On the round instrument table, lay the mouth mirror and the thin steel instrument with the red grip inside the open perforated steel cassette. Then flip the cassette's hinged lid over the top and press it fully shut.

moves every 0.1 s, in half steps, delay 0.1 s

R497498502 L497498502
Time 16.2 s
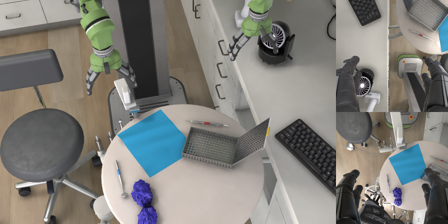C553 R443762483500600500598500519126t518426647i518574647m482574647r482426647e421727552 L561762517500600500402500481126t518574647i518426647m482426647r482574647e525726580

hold
hold
R500500503
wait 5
Lt500499500i500501500m500501500r500499500
R498500497497500500500t500506500i500494500m500494500r500506500 L497498502502508499500t500494500i500506500m500506500r500494500
R499500488494500499500t500512500i500489500m500489500r500511500 L493498500502516496500t500488500i500512500m500512500r500488500
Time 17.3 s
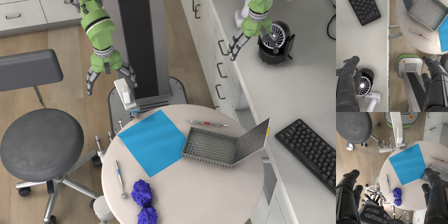C553 R444762483500600500598500519126t518426647i518574647m482574647r482426647e422727552 L561762517500600500402500481126t518574647i518426647m482426647r482574647e525726580

R497502477493498498500t500511500i500489500m500489500r500511500e502508486 L488498497504528495500t500489500i500511500m500511500r500489500
R499504466490496497500t500509499i500490499m500490499r500510499e501510482 L485500496504542492500t500491500i500511500m500511500r500489500e497502492
R499508456485498496500t500506500i500489500m500489500r500511500 L481498494504552489500t500494500i500511500m500511500r500489500
R500508450482498496500t500505500i500489500m500489500r500511500e501524479 L478498494505560486500t500495500i500511500m500511500r500489500e489506496
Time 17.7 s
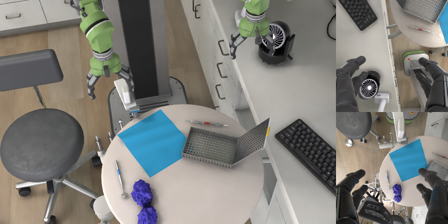C553 R444763478501600495598500520105t518439647i518560647m482560647r482440647e422729550 L559762516504600502400504502105t518560647i518440647m482440647r482560647e524726579

R500506447481496494500t500505500i500488500m500488500r500512500 L478496494503562488500t500495500i500511500m500511500r500489500
R500506447481496494500t500507499i500489497m500489497r500511497 L476500495502562486500t500493500i500511500m500511500r500489500
R499508448481496494500t500508500i500489493m500489493r500511493 L476500495499562486500t500492500i500511500m500511500r500489500
R499508446479496496500t500508500i500487486m500487486r500513486 L478498497499562486500t500492500i500512500m500512500r500489500
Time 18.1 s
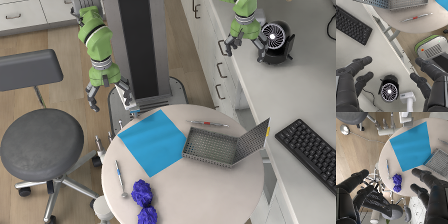C553 R444765466504599483597500522083t518447646i518546646m482546646r482454646e422733545 L555762514515599500412513546083t518553647i518453647m482453647r482547647e519731580

R499508446479498496500t500509497i500488487m500488487r500512487 L479500496498562487500t500491500i500512500m500512500r500488500
R500508447481498494500t500509493i500489491m500489491r500511491 L479502496496562488500t500491500i500512500m500512500r500488500
R500508447481496494500t500509490i500490497m500490497r500510497 L479500496494562489500t500492500i500512500m500512500r500488500
R500506447481496494500t500511487i500490499m500490499r500510499 L479498496494562489500t500489500i500513500m500513500r500487500
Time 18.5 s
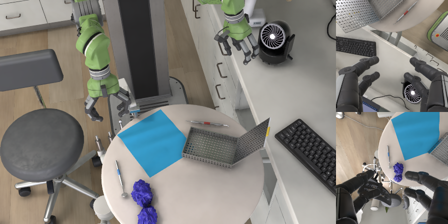C553 R444767453508595471597500525055t518459643i518530632m482530632r482470632e422738541 L551762512522597489445522580058t518542647i518468647m482468647r482533647e516741583

R500508447481496494500t500511491i500495500m500495500r500505500 L480498497492562489500t500488500i500512500m500512500r500488500
R500508447481496494500t500508495i500495500m500495500r500505500 L480500497490560490500t500488500i500506500m500506500r500494500
R501506452482498496500t500506499i500496500m500496500r500504500 L483500498491554494500t500487500i500504500m500504500r500495500e499526518
R500504460485498496500t500505500e500504493 L485498496492546496500t500497499i500506498m500506498r500494498e500512517
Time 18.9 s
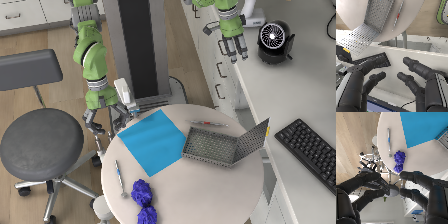C553 R445769441512591460596500528033t518472631i518521631m482521631r482479631e421740537 L547762511522594472488531594031t518528647i518481647m482481647r482519647e514751586

R499504473488498497500t500507500e497508492 L492498499493534498500t500491496i500517494m500517494r500483494e500502507
R498500484t500503499i500498499m500498499r500502499 L496498501496520498500t500495500i500501500m500501500r500501500
R498500494496500498500t500505498i500493497m500493497r500507497 L497500502497510500500t500494499i500504499m500504499r500496499
Rt500503500i500501500m500501500r500499500 Lt500503502i500492503m500492503r500508503
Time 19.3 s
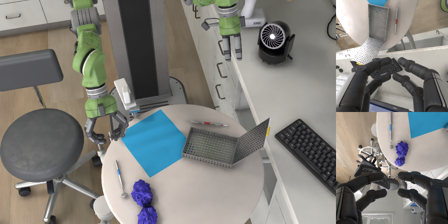C553 R445770434514587453596500529023t518479631i518518631m482518631r482482631e421741535 L544762510515592463514535593010t518517645i518491644m482491644r482509644e514753589

Rt500502500i500498499m500498499r500502499 Lt500500501i500497501m500497501r500502501
Rt500501501i500503501m500503501r500497501 Lt500500501i500494501m500494501r500505501
Ri500502501m500502501r500498501
hold
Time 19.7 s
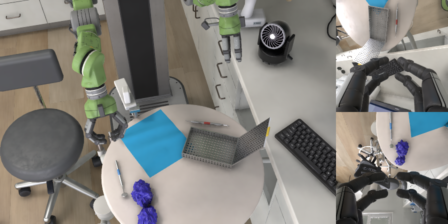C553 R445770434514587452596500529018t518482630i518516629m482516629r482484629e420741535 L544762510514591462515536592016t518517647i518485646m482485646r482515646e514753590

L498498504
R498496504
hold
R498498504
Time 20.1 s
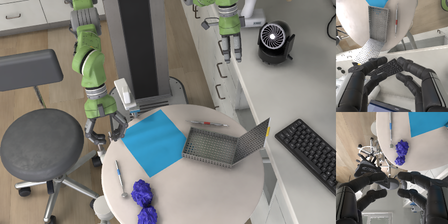C553 R445770434514587452596500529019t518482631i518518630m482518630r482482630e420741535 L544762510514591462515536592018t518517647i518483646m482483646r482517646e514753590

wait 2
R500500503
R500508503e500496497 L500508503e502512493
R500520503e500520500 L500520503e501524494
R500530503e502538496 L500532503e501534494
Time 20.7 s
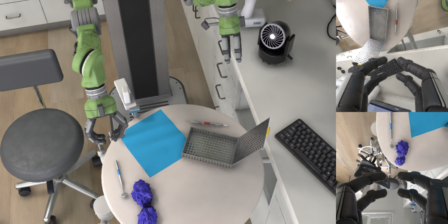C553 R445771434514587452596500529019t518482631i518518630m482518630r482482630e420741535 L544763510514591462515536592018t518517647i518483646m482483646r482517646e514754589

R498540501e500544497 L498540501e501542494
R498546501e500548497 L498546501e501550494
R500556503e500554500 L500556503e500556497
R500558503e500556500 L498560504e500558500
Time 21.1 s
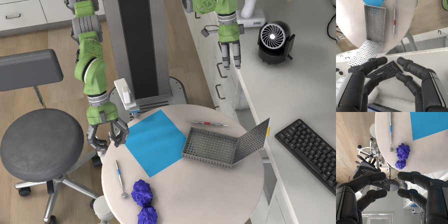C553 R445780434514587452596500529019t518482631i518518630m482518630r482482630e420751535 L544772510514591462515536592018t518517647i518483646m482483646r482517646e514763589

R500554503e500550500 L498554504e500552500
R500546503e500544500 L500546503e500546497
R498542504e500542497 L498542501e502542496
R498540504e500542497 L498542501e502542496
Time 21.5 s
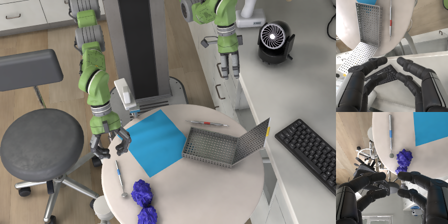C553 R445792434514587452596500529019t518482631i518518630m482518630r482482630e420762535 L544784510514591462515536592018t518517647i518483646m482483646r482517646e514775590

R498538501e500540497 L498538501e502540496
R498538501e500538497 L500538503e502540496
R500538503e500538497 L500540503e500542497
R500540503e502540499 L500540503e500542497
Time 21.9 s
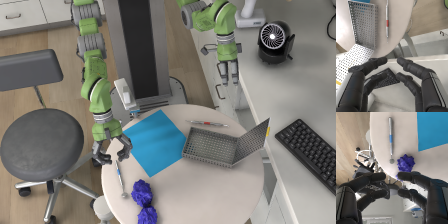C553 R445801434514587452596500529019t518482631i518518630m482518630r482482630e420771535 L544793510514591462515536592018t518517647i518483646m482483646r482517646e514784590

R500540503e502540499 L500540503e500542497
R500538503e500538497 L498538501e500540497
R500536503e500538497 L498536501e500538497
R498536501e500538497 L498536501e500538497
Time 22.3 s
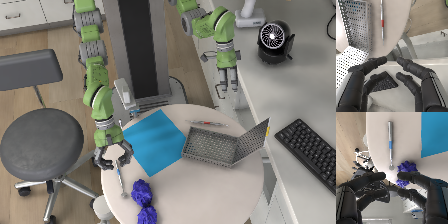C553 R445810434514587452596500529019t518482631i518518630m482518630r482482630e420780535 L544802510514591462515536592018t518517647i518483646m482483646r482517646e514793590

R498538501e500538497 L500538503e500540497
R500536503e500536497 L500536503e502538496
R500526503e500530497 L500526503e501532494
R500514503e500518497 L500514503e502520493
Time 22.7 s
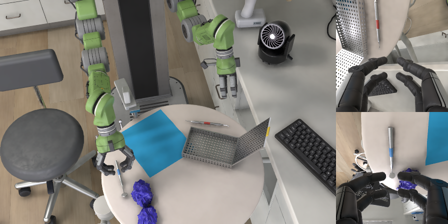C553 R445818434514587452596500529019t518482631i518518630m482518630r482482630e420789535 L544810510514591462515536592018t518517647i518483646m482483646r482517646e514801589

Le502508496
hold
hold
hold
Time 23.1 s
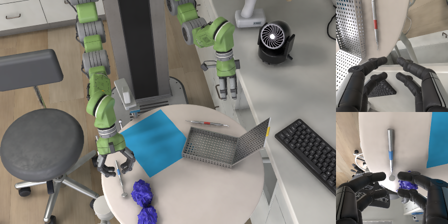C553 R445820434514587452596500529019t518482631i518518630m482518630r482482630e420791535 L544812510514591462515536592018t518517647i518483646m482483646r482517646e515804589

L498500501
R498502501
R498510501
R498522501498498501500
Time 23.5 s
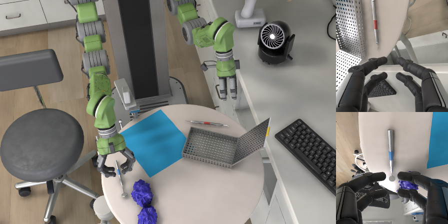C553 R445820434514587452596500529019t518482631i518518630m482518630r482482630e420791535 L544812510514591462515536592018t518517647i518483646m482483646r482517646e514804589

R498534504
R498540504
R498536501
R498528501
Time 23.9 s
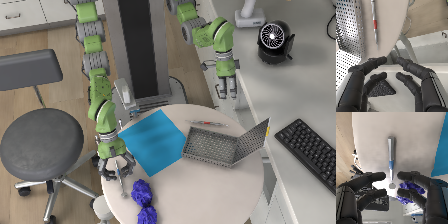C553 R445828434514587452596501529019t518482631i518518630m482518630r482482630e420795536 L544812510514591462515536592018t518517647i518483646m482483646r482517646e514804589

R500518503
R500508503
hold
hold
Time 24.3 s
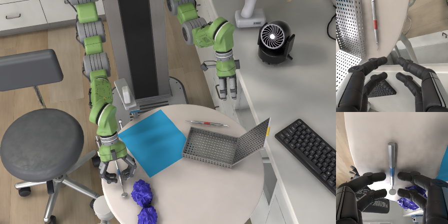C553 R445831434514586452596501530019t518482630i518518630m482518630r482482630e420797537 L544812510514591462515536592018t518517647i518483646m482483646r482517646e514804589

Rt500502500i500499500m500499500r500501500
Rt500505500i500496500m500495500r500505500
hold
Rt500504500i500496500m500495500r500505500
Ri500496501m500495500r500505500
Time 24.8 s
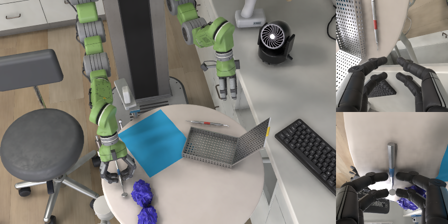C553 R445831434514586452596501530011t518487630i518514630m482514630r482486630e420797537 L544812510514591462515536592018t518517647i518483646m482483646r482517646e515804589

Rt500502501i500496501m500495500r500505500
Rt500502501i500496501m500495500r500505500
Rt500498500i500501500m500495500r500505500
Rt500499500i500499500m500498500r500502500
